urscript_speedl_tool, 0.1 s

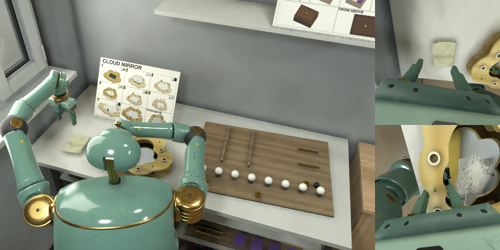R -229 1108 1032, 1 100 1, 20 -1 98, 45. L -518 1023 1227, 1 100 0, 92 0 -40, 70. Base. Camera 1163, 1 65 76, 100 -2 0

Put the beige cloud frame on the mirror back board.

speedl(in_tool([0.000, -0.002, 0.007, 0.00, 0.00, 0.00]), a=5) # right
rq_move(173) # right
speedl(in_tool([0.000, 0.000, 0.000, 0.00, 0.00, 0.00]), a=5) # left
rq_move(93) # left
set_base([0.000, 0.000, 0.00])
